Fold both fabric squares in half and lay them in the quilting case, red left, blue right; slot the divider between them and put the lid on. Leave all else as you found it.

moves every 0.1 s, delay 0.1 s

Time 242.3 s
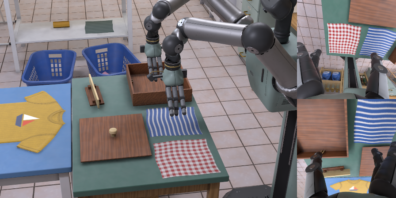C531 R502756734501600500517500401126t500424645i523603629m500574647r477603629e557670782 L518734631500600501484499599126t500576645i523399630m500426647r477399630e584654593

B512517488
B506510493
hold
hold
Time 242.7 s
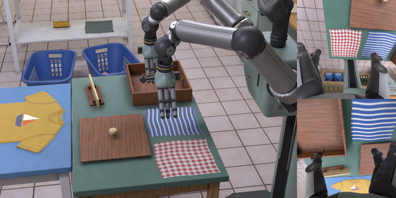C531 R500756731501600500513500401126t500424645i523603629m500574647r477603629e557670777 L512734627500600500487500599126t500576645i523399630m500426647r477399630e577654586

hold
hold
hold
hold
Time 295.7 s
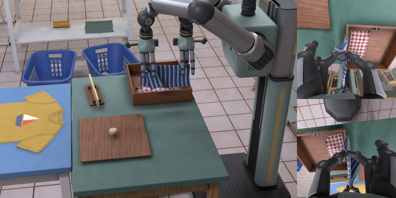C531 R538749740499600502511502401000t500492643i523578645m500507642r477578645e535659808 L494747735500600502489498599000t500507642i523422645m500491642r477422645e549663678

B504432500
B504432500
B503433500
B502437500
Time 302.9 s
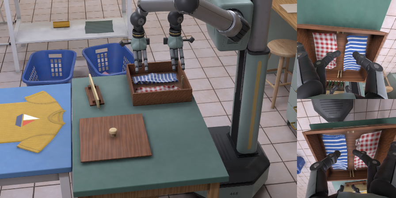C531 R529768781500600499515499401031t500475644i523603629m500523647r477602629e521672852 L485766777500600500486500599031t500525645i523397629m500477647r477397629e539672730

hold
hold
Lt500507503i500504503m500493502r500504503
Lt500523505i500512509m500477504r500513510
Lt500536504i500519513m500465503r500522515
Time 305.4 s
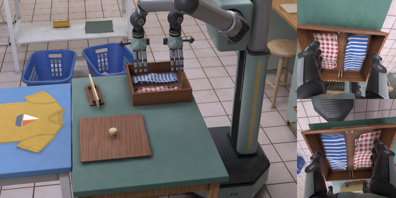C531 R529768780500600499515499401126t500425645i523575647m500574646r477575647e521672851 L485766775500600500486500599126t500576645i523426647m500426647r477425647e539672729

B503508500
B503509501
B503509501
B503509500
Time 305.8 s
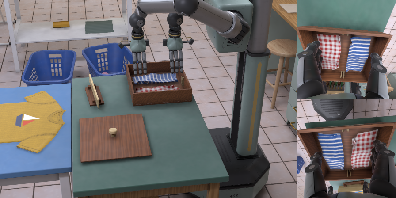C531 R528768776500600499515499401126t500425645i523575647m500574646r477575647e520672848 L484766771500600500486500599126t500576645i523426647m500426647r477425647e538672725

B503509500
B503509500
B503508500
B502507500
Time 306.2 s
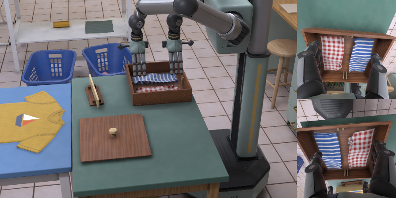C531 R527768772500600499515499401126t500425645i523575647m500574646r477575647e519672844 L484766767500600500486500599126t500576645i523426647m500426647r477425647e538672721

B502506500
B501504500
B501502500
hold
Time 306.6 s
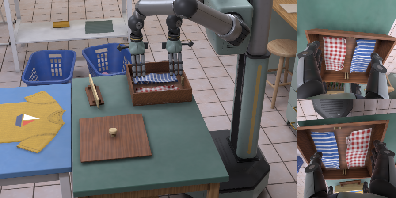C531 R527768770500600499515499401126t500425645i523575647m500574646r477575647e519672841 L483766765500600500486500599126t500576645i523426647m500426647r477425647e537671718

hold
hold
hold
hold
hold
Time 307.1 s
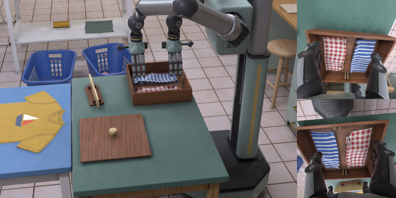C531 R527768770500600499515499401126t500425645i523575647m500574646r477575647e519672841 L483766765500600500486500599126t500576645i523426647m500426647r477425647e537672718

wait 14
B499505500
B498517500
B497532500
B495544500
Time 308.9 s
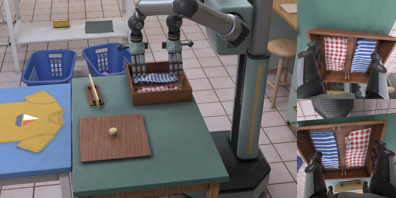C531 R527768768500600499515499401126t500425645i523575647m500574646r477575647e519672838 L484766763501600499486501599126t500576645i523426647m500426647r477426647e538672715

B494550500
B494551500
B495548500
B496538500
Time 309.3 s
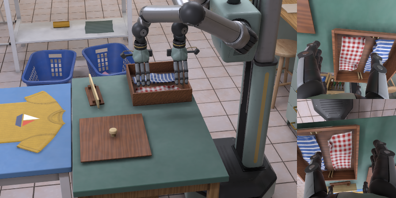C531 R533768746500600500515500401126t500425645i523575647m500574646r477575647e524672817 L489766741500600500485500599126t500576645i523426647m500426647r477426647e543672695

B497525500
B499512500
B503508500
B510514500
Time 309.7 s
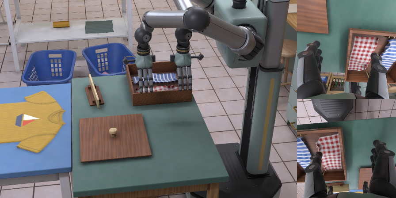C531 R535768734500600500515500401126t500425645i523575647m500574646r477575647e527672806 L492766729500600500486500599126t500576645i523426647m500426647r477426647e545671683

B518525499
B525536499
B529544500
B532549500
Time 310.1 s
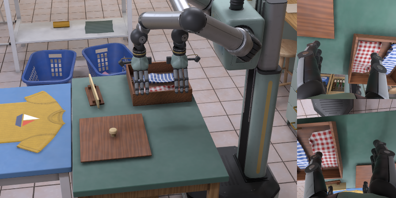C531 R529767724500600499515499401126t500425645i523575647m500574646r477575647e521672794 L486766720500600499486501599126t500576645i523426647m500426647r477426647e539672672

B534551499
B533548499
B530544500
B526538500
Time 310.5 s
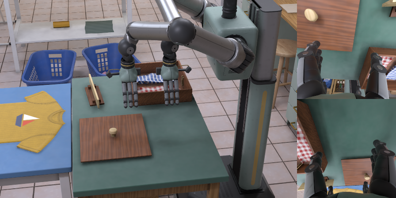C531 R518768700500600500514500401126t500425645i523575647m500574646r477575647e510672771 L474766695500600500486500599126t500576645i523426647m500426647r477426647e528672649

B520529500
B513519500
hold
hold
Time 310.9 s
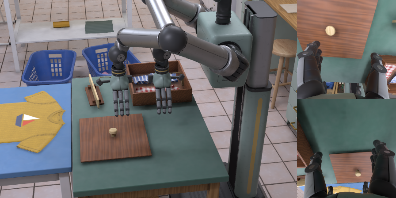C531 R510768685500600500514500401126t500425645i523575647m500574646r477575647e502672757 L466766680501600500486500599126t500576645i523426647m500426647r477426647e520671634

hold
hold
hold
hold
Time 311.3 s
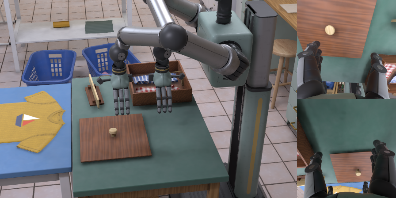C531 R511767687500600499514499401126t500425645i523575647m500574646r477575647e502672757 L467766682500600500486500599126t500576645i523426647m500426647r477426647e520671634

hold
hold
hold
hold
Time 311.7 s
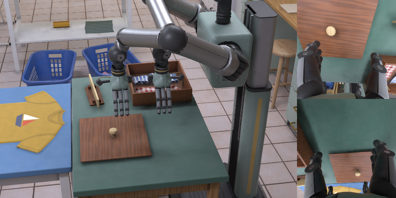C531 R510768686500600499515499401126t500425645i523575647m500574646r477575647e502672757 L467766681500600500486500599126t500576645i523426647m500426647r477426647e520672634

R493499507500495500500t500502500i500498500m500498500r500498500 L496499493499500500500t500498500i500502500m500502500r500502500
R483500515500490500500t500506500i500494500m500494500r500494500 L491500486498500500500t500495500i500505500m500505500r500506500
R473499524499485499500t500509500i500491500m500491500r500491500 L489500484497500500500t500492500i500508500m500508500r500508500
R467499530499481499500t500510500i500490500m500490500r500490500 L490500484497500500500t500490500i500510500m500509500r500510500
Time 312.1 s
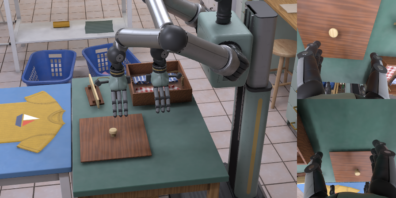C531 R507768689500600499522499402126t500427645i523572647m500571647r477572647e501671760 L465766678500600499486501599126t500573645i523429647m500429647r477429647e520672634

R464499533499479499500t500510500i500490500m500490500r500490500 L490499484497501500500t500490500i500510500m500510500r500510500
R464499533499478499500t500508500i500490500m500490500r500490500 L490499483497501500500t500492500i500511500m500510500r500510500
R463499532499477499500t500506500i500490500m500490500r500490500e498494526 L491499484497500500500t500493499i500511499m500511499r500511499
R463499533500477499500t500506500i500489500m500489500r500490500e500493522 L492499486497500500500t500494499i500511500m500511500r500511500
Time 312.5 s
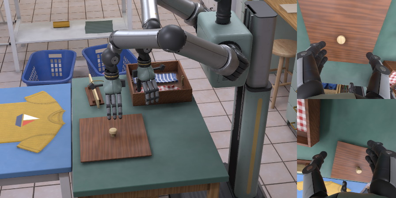C531 R491768702503600498551497414102t500439645i523559647m500558647r477559647e497670774 L459766670501600495487505599103t500562646i523442647m500441647r477441647e519672636

R463499533500478499500t500506500i500489500m500489500r500490500e500495520 L495498493t500494499i500511500m500511500r500511500
R462499533499478499500t500507500i500489500m500488500r500489500 L499499498t500493499i500511500m500511500r500511500
R462499534499477499500t500508500i500489500m500488500r500489500 Lt500492500i500512500m500511500r500511500
R462499533499477500500t500509500i500489500m500488500r500489500 Lt500491500i500505500m500510500r500510500
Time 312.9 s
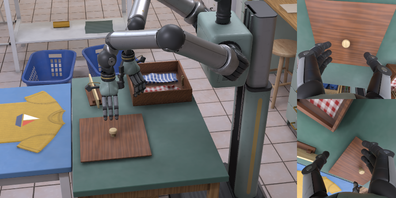C531 R474768716506600498577495436082t500445646i523546647m500545647r477546647e497667784 L457766666501600492487508599083t500555645i523455647m500455647r477455647e519672637

R463499532500478500500t500510500i500488500m500489500r500489500 Lt500490500i500505500m500505500r500505500
R463499532500477499500t500510500i500488500m500489500r500489500 Lt500489500i500504500m500504500r500504500
R463499532499477499500t500510500i500494500m500495500r500489500e493510506 Lt500490500r500502500
R462499533499478500500t500509500i500495500m500495500r500494500e488517507 L501499501t500498500i500503500m500504500r500504500
